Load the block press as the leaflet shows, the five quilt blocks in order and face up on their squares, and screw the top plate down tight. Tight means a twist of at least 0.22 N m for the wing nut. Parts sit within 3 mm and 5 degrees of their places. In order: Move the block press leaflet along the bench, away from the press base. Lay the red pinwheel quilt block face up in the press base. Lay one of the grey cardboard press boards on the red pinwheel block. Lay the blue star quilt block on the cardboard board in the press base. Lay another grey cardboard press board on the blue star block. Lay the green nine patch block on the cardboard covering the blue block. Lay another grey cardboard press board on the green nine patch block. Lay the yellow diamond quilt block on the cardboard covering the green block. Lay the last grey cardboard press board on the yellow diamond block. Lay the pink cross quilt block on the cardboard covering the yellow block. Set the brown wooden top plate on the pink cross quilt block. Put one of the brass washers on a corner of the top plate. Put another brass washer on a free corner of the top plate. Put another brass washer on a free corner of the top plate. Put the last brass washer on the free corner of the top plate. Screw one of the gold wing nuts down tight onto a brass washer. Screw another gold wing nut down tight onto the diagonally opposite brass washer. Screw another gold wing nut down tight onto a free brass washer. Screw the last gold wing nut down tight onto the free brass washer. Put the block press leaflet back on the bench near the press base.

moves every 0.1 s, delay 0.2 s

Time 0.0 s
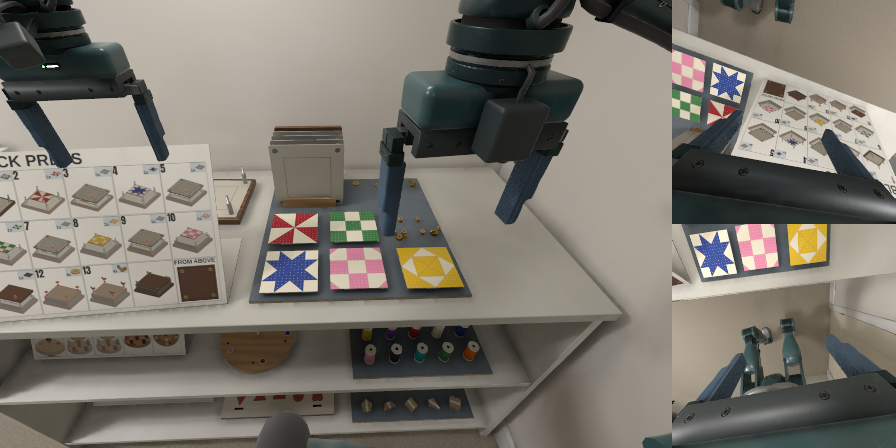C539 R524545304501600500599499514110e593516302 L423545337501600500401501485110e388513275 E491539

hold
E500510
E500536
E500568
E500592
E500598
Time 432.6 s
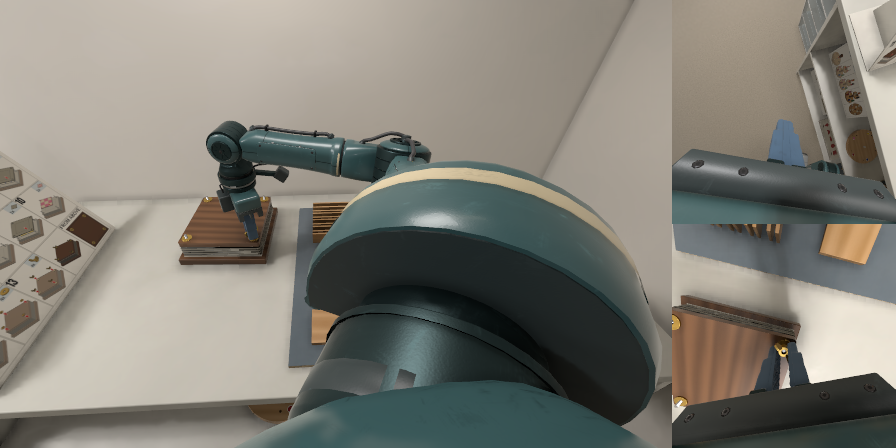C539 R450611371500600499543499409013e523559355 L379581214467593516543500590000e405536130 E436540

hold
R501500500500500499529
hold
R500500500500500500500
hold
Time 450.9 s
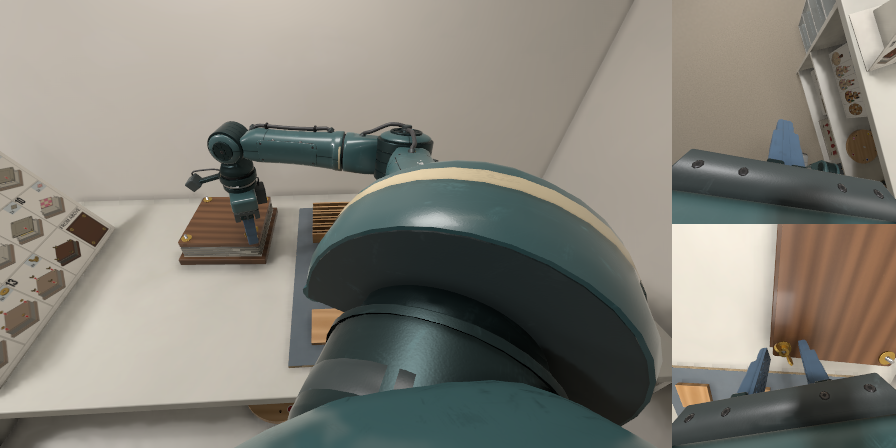C539 R448611372500600500463499593041e523555356 L378581214466593516543500590000e405536130 E436540

R500500500500501500469
hold
hold
hold
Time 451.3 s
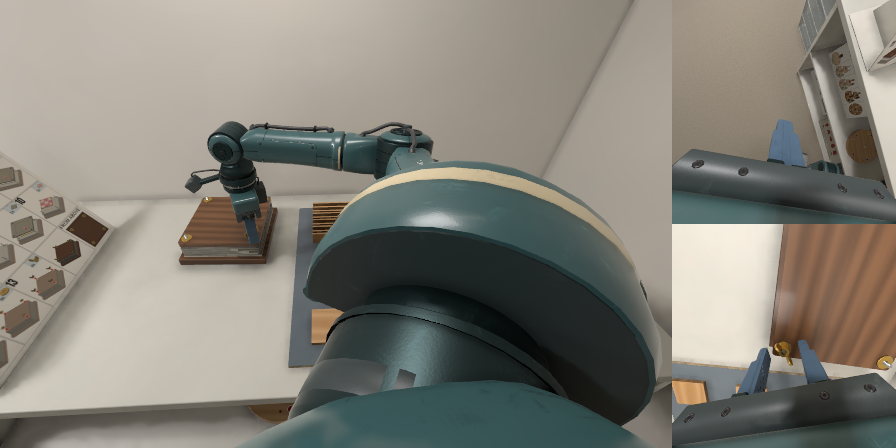C539 R448611372500600500462499592035e523555356 L379581214467593516543500590000e405536130 E436540

hold
hold
R500500500500503500500
R500500500500522500500
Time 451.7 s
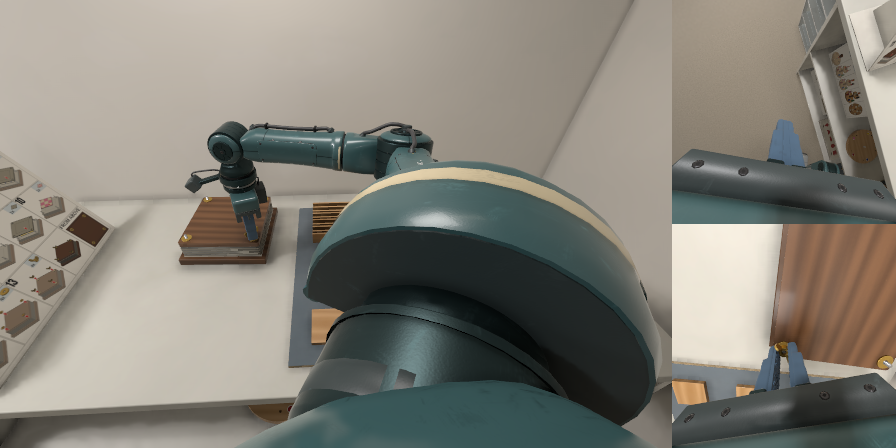C539 R448611372500600500462499593013e523555356 L379581214467593516543500590000e405536130 E436540

R500500500500542500500
R500500500500551500500
R500500500500552500500
R500500500500552500500
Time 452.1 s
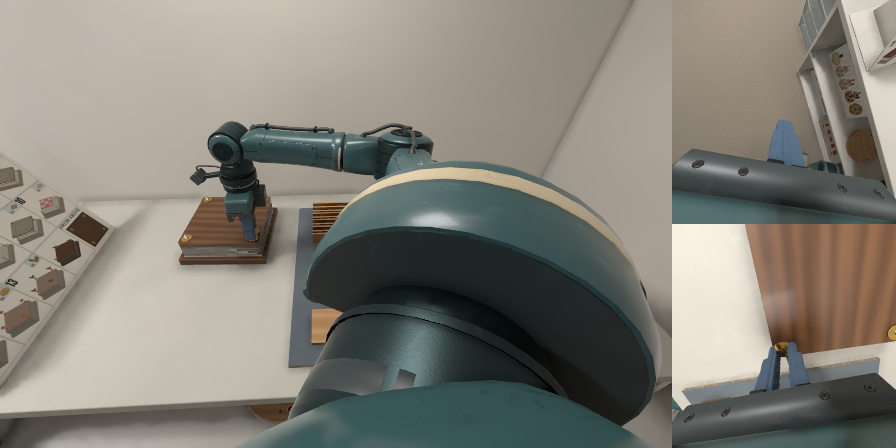C539 R449611373500600501502499600013e523556356 L379581214467593516543500590000e405536130 E436540

R501500500500553500500
R501501500500553500500e500499500
R501501500500553500500
R501501500500553500500
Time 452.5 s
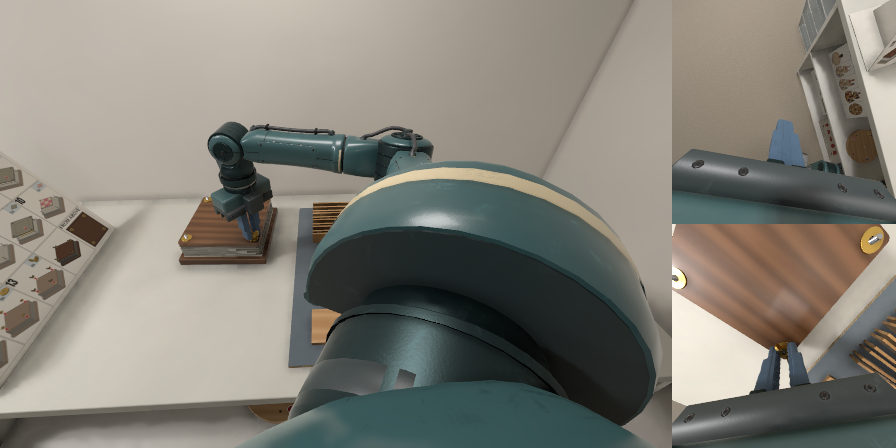C539 R450611373500600501572499569013e523557356 L379581214467593516543500590000e405536130 E436540

R501501500499553500500
R501500500499553500500
R501500500500553500500
R501500500500553500500
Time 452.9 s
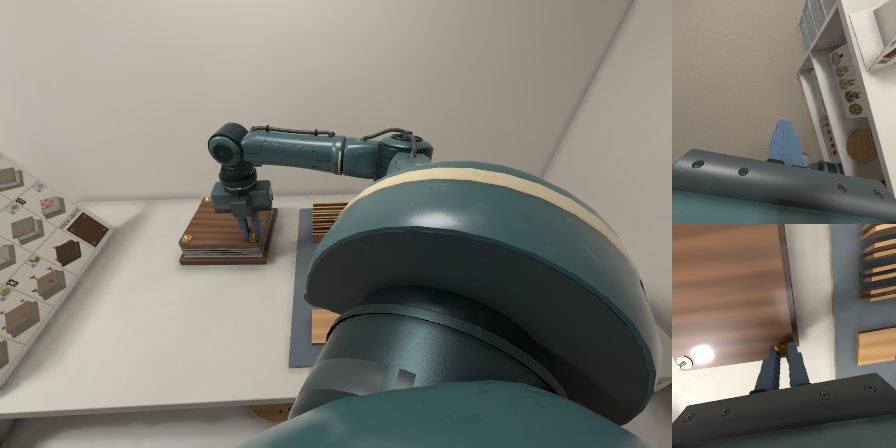C539 R451611372500600500600500498013e523558356 L379582214467593516543500590000e405536130 E436540

R501500499500553500500e499499501
R501500499500553500500
R501500499500549500500
R501500499499531500500
